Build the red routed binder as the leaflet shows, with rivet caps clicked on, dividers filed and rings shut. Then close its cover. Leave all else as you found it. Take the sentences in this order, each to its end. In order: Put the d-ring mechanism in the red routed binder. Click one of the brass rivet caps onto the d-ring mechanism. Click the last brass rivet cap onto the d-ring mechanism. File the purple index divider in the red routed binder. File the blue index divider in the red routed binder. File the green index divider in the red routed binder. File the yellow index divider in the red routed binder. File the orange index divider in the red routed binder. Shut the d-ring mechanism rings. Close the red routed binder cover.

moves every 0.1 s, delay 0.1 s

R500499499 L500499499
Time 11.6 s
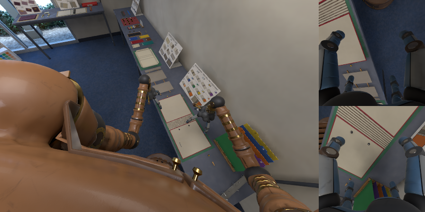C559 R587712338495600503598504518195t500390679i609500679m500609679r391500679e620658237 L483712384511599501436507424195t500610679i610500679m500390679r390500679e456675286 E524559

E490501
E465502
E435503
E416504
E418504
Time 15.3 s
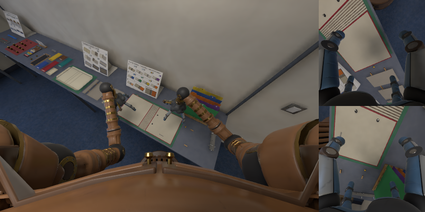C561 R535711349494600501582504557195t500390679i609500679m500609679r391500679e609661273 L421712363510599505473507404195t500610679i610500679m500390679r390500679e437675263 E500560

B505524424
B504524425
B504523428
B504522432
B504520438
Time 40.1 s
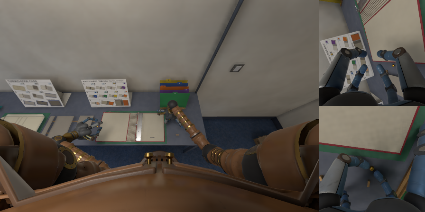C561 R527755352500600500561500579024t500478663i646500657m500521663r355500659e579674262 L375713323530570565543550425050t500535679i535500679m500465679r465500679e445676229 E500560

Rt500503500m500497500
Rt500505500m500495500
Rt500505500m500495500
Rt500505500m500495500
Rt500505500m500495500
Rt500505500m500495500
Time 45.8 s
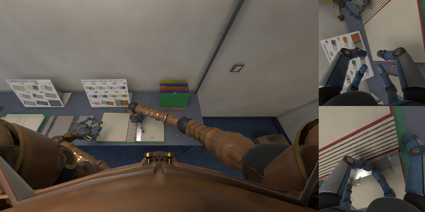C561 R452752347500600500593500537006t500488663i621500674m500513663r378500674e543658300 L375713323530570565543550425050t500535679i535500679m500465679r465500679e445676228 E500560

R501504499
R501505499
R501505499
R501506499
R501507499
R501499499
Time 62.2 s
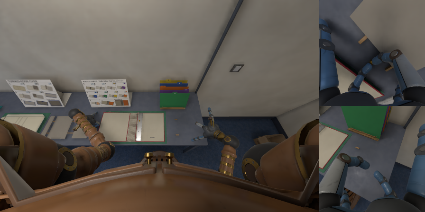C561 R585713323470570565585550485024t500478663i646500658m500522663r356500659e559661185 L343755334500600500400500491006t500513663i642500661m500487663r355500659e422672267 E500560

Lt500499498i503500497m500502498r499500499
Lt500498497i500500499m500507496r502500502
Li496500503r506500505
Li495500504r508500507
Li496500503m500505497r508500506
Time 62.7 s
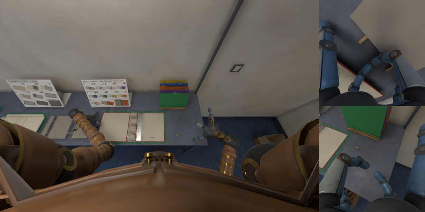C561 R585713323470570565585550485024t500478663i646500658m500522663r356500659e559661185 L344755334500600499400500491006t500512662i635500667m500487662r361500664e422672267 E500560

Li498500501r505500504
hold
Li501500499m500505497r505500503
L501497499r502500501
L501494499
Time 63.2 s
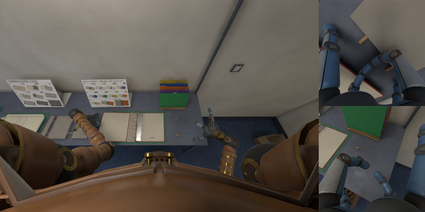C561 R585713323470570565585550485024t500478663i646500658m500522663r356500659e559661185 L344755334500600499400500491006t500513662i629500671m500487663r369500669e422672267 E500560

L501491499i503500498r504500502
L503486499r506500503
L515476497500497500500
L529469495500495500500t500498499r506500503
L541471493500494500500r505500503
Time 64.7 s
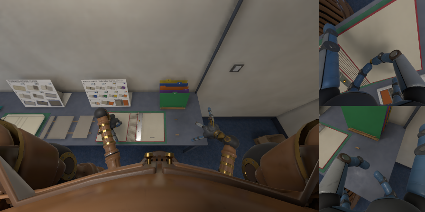C561 R585714324470570565585550485024t500478663i646500658m500522663r356500659e559661185 L407738325499600500406499467005t500513663i630500671m500488662r379500675e445676228 E500560

L552501492500495499500
L551499492500495499500
L551498493500495499500
L551498494500495499500
L551501495500494499500e507498491
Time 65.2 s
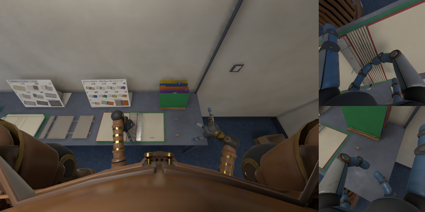C561 R585713324470570565585550485024t500478663i646500658m500522663r356500659e559661185 L436738322499600500410499457005t500513663i630500671m500488662r379500675e448674218 E500560

L545507495500494499500e507498493
L536513496500495499500
L521518496500497499500
L506521497
L499518499
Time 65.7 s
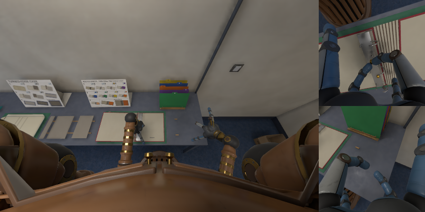C561 R585714324470570565585551485024t500478663i646500658m500522663r356500659e559661185 L452746320499600500413499450005t500513663i630500671m500488662r379500675e450673216 E500560

L499513499500500499500
hold
L499501499
hold
hold
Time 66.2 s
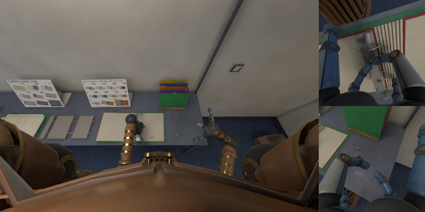C561 R585713324470570565585551485024t500478663i646500658m500522663r356500659e559661185 L452749320500600500413500450005t500513663i630500671m500488662r379500675e450673216 E500560

hold
hold
L499500500
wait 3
L500500500
L500501501
L500501501
L500502501
L500502500
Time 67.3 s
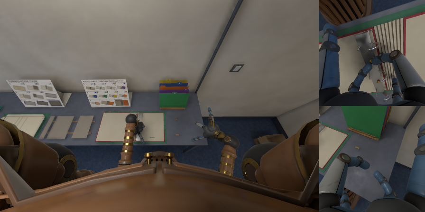C561 R585713324470570565585551485024t500478663i646500658m500522663r356500659e559661185 L452750320500600500413500450005t500513663i630500671m500488662r379500675e450674217 E500560

L500502500
hold
L499501499
L499502499
L500502499
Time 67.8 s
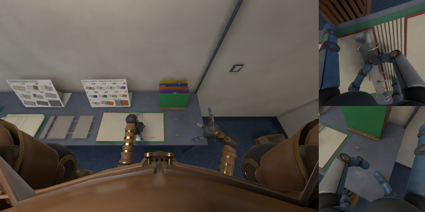C561 R585713324470570565585551485024t500478663i646500658m500522663r356500659e559661185 L452751320500600500413500450005t500513663i630500671m500488662r379500675e449674217 E500560

L500502499
L500502499
L500502499
L500503499
L500504499
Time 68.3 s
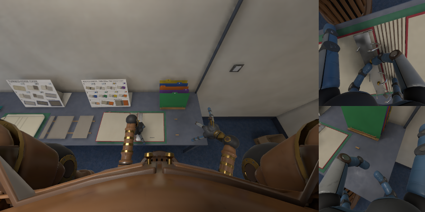C560 R585714324470570565585551485024t500478663i646500658m500522663r356500659e559661185 L452752320500600500413500450006t500513663i630500671m500488662r379500675e449674217 E500560

L500505499
L500506499
hold
L501507499
L500508499
L500500500
hold
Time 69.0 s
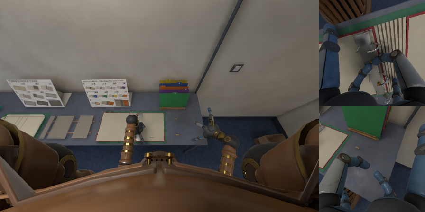C560 R585714324470570565585551485024t500478663i646500658m500522663r356500659e559661186 L452753321499600500413500450006t500513662i630500671m500488662r379500675e449674217 E500560

L500501499t500496498m500505497
hold
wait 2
Rt500499501m500501501r498500498
Rt500485510i494500505m500515510r504500503
Rt500462518i481500514m500538518r517500512
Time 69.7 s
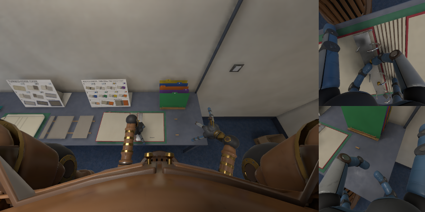C560 R585713324470570565585551485025t500477663i646500658m500522663r356500660e559661185 L452752320500600500413500450006t500513662i630500671m500488662r379500675e449674217 E500560

Rt500436518i470500519m500572517r524500515
Rt500435508i470500517m500572507r526500513
Rt500454499m500552498r516500506
Rt500473495i490500504m500525495
hold
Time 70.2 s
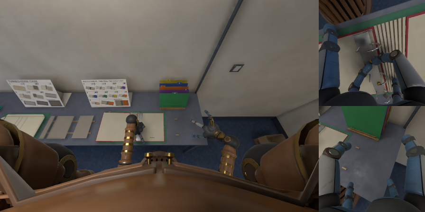C560 R585713324470570565585551485185t500399681i612500678m500604681r390500680e559661185 L452752320500600500413500450006t500513662i630500671m500488662r379500675e449674217 E500560

hold
hold
R494493509503493497500t500507500i496500500m500497500r504500500 L501501499t500498499i501500499m500503498
R489486519505486495500t500510501i492500500m500493500r508500500 Lt500499500m500501500
R488485523506484494500t500512500i489500500m500489500r512500500 Lt500501500i501500500m500499500
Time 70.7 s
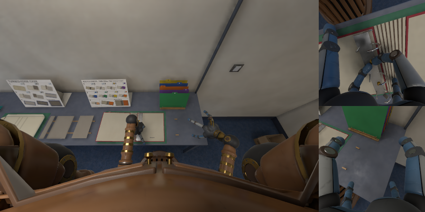C560 R583711327467569565587548493193t500394679i607500679m500607679r392500679e562663189 L452752321500600500413500450006t500513663i629500671m500488662r379500675e450674217 E500560

R488486523506484493500t500509500i489500500m500489500r511500500 L501499499t500502500m500498500
R488485522506484494500t500506500i490500500m500490500r511500500 L500494499t500503500m500497500
R487485522506484494500t500505500i490500500m500490500r511500500 L499485499t500503500m500496500
R487485523506484494500t500504500i490500500m500490500r511500500 L499470500t500506499i505500497m500493500r493500496
R486485523506484494500t500506500i490500500m500490500r505500500 L498460499501499499500t500507498i510500493m500493500r485500490
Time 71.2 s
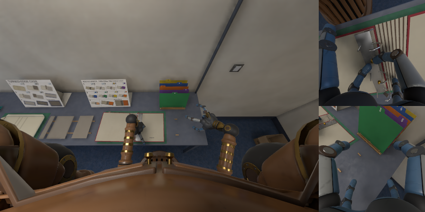C561 R576703339456566560590536526164t500407679i591500679m500591679r410500679e569669202 L452748320500600500413500450013t500517664i630500670m500485662r379500675e449673216 E500560

R486484523506484494500t500507500i490500500m500490500r504500500 L491466499502493496500t500505500i512500491r484500490
R486484523506484494500t500508500i495500500m500495500r506500500 L483477499503487493500t500501500m500497501r485500489
R487485524506484494500t500508500i492500500m500492500r511500500 L478483499504485491500i506500495r489500492e500498494
R486485523506484493500t500508500r511500500 L474485499504485490500i505500496r492500494e494499493
R486485522506484493500t500508500i489500500m500489500r511500500 L470487499504485490500r495500496e495499495
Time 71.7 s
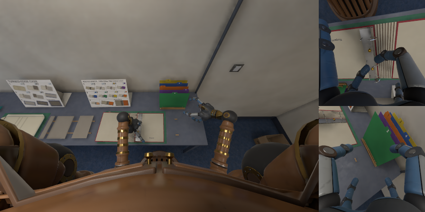C561 R568695353446565553580521556141t500418679i579500679m500579679r421500679e570675223 L445733321510599507425512435024t500522663i643500661m500478663r358500661e449673213 E500560

R486486522506484494500t500508500i489500500m500489500r511500500 L468489499504485491500e495499495
R486486522505484494500t500507500i489500500m500489500r511500500 L467490499504484491500i503500497e495499496
R486486522505484493500t500507500i489500500m500489500r506500500 L467491499505484491500r497500498e494499496
R487485522506485493500t500509500i490500500m500490500r505500500 L466491499505485491500e498500499
R487486522506485493500t500512500r507500500 L465491499505485491500r498500498e498501502
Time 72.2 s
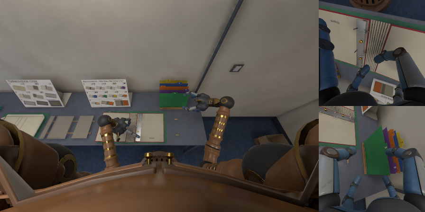C561 R561688365439567542560504580114t500430679i564500679m500564679r435500679e566677247 L428727321524595520451530418024t500522662i644500660m500478663r356500659e447672210 E500560

R488486522505484493500t500512500i494500500m500494500r512500500 L464491500504485491500e496501503
R488487521505484493500t500512500i492500500m500492500r512500500 L465492499504485491500e494500502
R488489521505484493500t500513500i489500500m500489500r513500500 L465492499505484491500e497501503
R488490521505484493500t500513500i492500500m500492500r507500500 L466492499505484491500
R488490521506484493500t500511500i494500500m500490500r506500500 L466492500505485491500
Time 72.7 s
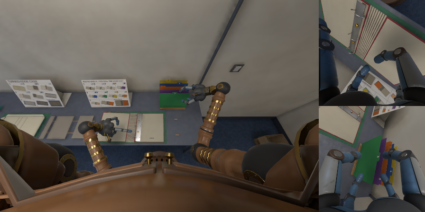C561 R554681377437571530532488594083t500449679i551500679m500552679r449500679e560673271 L409722322532587536484543411024t500522662i643500660m500478663r354500657e446673213 E500560

R487491521506484493500i492500500m500492500r508500500 L466492500505485492500
R488493521505485493500t500506500i488500500m500488500r512500500 L465491499504485492500
R489495520505485493500t500508500i487500500m500492500r513500500e500488531 L466491499504485491500
R489497520505484493500t500506499i488500499m500493499r512500499e507488527 L466492499505484491500
R489498520505484493500t500507499m500492499r507500499e509488525 L466492499505484492500
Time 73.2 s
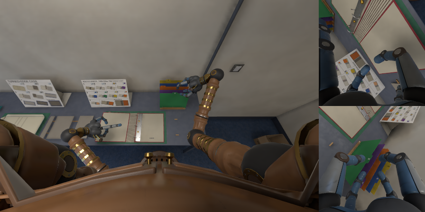C561 R547678389439577518499476597057t500462679i538500680m500538680r463500679e560666288 L389717323534578553518550415024t500522662i643500660m500478663r354500658e446675220 E500560

R490500518505484493500t500505500i494500500r506500500e508488523 L467491499504485492500
R491503516505484494500t500507500i495500500m500493500r505500500e506489522 L469491499504486492500
R492505515505485494500t500504500i495500500m500495500r505500500e504489520 L481495499503491495500
R493508514505485493500t500505500i495500500m500495500r505500500
R493510512505484493500t500502500i499500500m500498500r501500500
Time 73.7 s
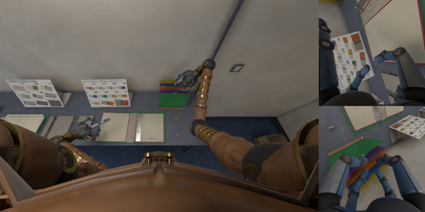C561 R542681399445583507465470589040t500471679i528500679m500530679r472500679e563660300 L374713323530570565544551426024t500522662i643500660m500478663r354500658e444676226 E500560

R494512510504484493500t500507497i489500495m500490495r510500495
R496513508503484493500t500502500i498500500m500498500r502500500
R497514507503485493500t500505498i491500496m500492496r509500496
R498516503502491496500t500512494i483500491m500483491r517500491
R499516500t500499501i503500501m500502501r497500501
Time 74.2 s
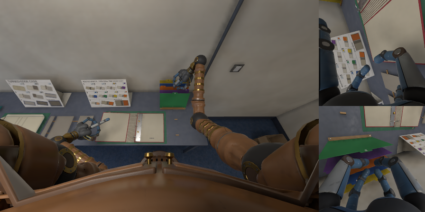C561 R539689404456590496437472572026t500477677i521500677m500522676r479500676e563656306 L375713323530570565543551426024t500522662i643500660m500478663r354500658e444676226 E500560

R500511498t500501500i499500500m500499500r501500500
Rt500492505i513500507m500511507r487500507
hold
Ri506500503r494500503
hold
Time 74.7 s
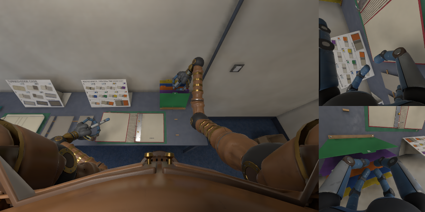C561 R539693404456590497437472572029t500475679i524500679m500524678r476500678e563656306 L375713323530570565543551426024t500522662i643500660m500478663r354500658e444676226 E500560

hold
hold
L502498499
hold
L501499499
hold
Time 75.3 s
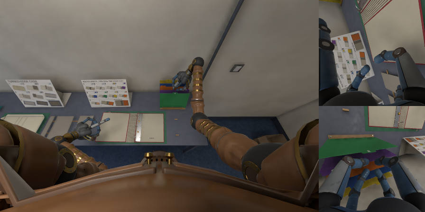C561 R539693404456590497437472572030t500475679i525500679m500525679r475500679e563656305 L375713323530570565543551426024t500522662i643500660m500478663r354500658e444676225 E500560

hold
R501505499
R501511499
R500514499
R500514498
R500511498
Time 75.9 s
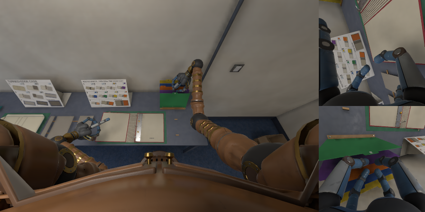C561 R539698404456590497437472572030t500475679i525500679m500525679r478501678e563657304 L375713323530570565543551426024t500522662i643500660m500478663r354500658e444676226 E500560

R501511497r496499501
R501513497500499500500r493499503
R500513499t500503500i497500500m500497500r496500503
Rt500506500i495500500m500495500r498502504
R500505501i495500500m500494500r497503504
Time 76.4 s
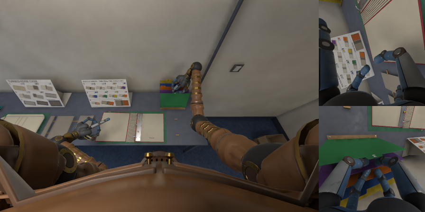C561 R539702404457590498436471572026t500477679i523500679m500523679r485497676e563658304 L375713324530570565543551426024t500522662i643500660m500478663r354500658e444676227 E500560

Rt500506500i494500500m500494500r499503504
R500502500t500506500i494500500m500494500r500503503
Rt500501500i494500500m500494500r500503503
Ri494500499m500494499r503503501
R500500500t500499499i499500499m500494499r504502500
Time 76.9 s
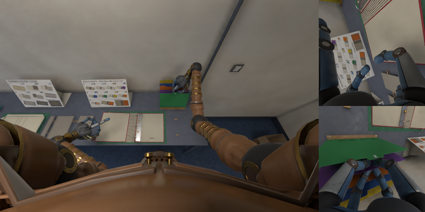C561 R539703404456590497436472572013t500482680i516499680m500515679r488499679e563658303 L375713323530570565543551426024t500522662i643500660m500478663r354500658e444676226 E500560

Rm500494499r505501500
Rr505501499
Rm500494499r504501499
Rt500507497i491501495m499490494r510501494
Rt500517490i475501485m499475483r525501483
Rt500526483i463501473m499463470r538502469
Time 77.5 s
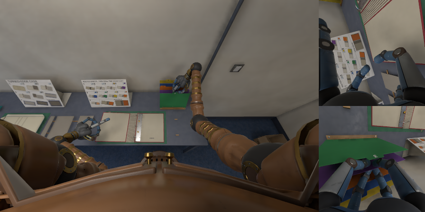C561 R539703403456590496436472571009t500482679i515499678m501510679r492498679e563658303 L375713323530570565543551426024t500522662i643500660m500478663r354500658e444676226 E500560

Rt500527481i463502471m498461467r540502466
Ri467504474m498462468
Rt500524483i468504475r539501467
Ri468505475
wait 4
Ri469506476r540500466
hold
R501492499
R501481498
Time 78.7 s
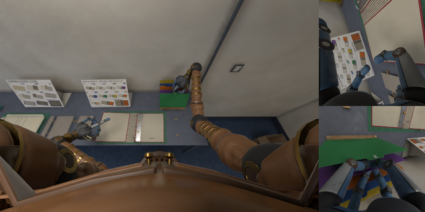C561 R539703403456590496436472572004t500485677i511497676m501509678r493499679e563658303 L375713323530570565543551426024t500522662i643500660m500478663r354500658e444676226 E500560

R500475497
R499474496500500500500
R494469497500500505500t499523484i469507476r540499464
R486461498500500513500
R478459498499500519500
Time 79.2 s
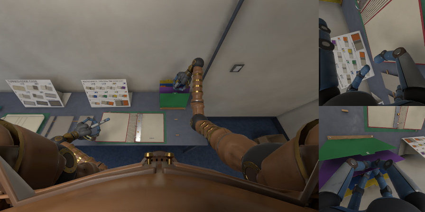C561 R536688402451587497438468572004t500486677i511497676m502509678r493499678e563657305 L375713323530570565543551426024t500522662i643500660m500478663r354500658e444676225 E500560

R472463499499501522500
R469469500500501523500t499523485i469508477
R466474499500500524500t499523485
R464479499500500525500t499523485i469509477r541498464
R463483500500501525500t499523485
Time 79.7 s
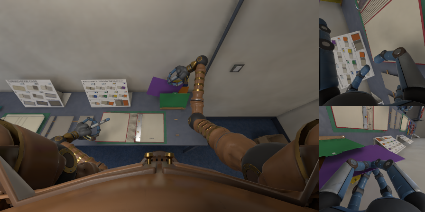C561 R518670402421561498457446572003t500486677i511497676m502509678r493499678e558657305 L375713323530570565543551426024t500522662i643500660m500478663r354500658e444676225 E500560

R461487500500501525500t499522485
R459490500500501526500t498522485
R460493497498503524500t498522485i470510477
R464495492494505520500t498522485
R471500483489507514500t498522485r541497463
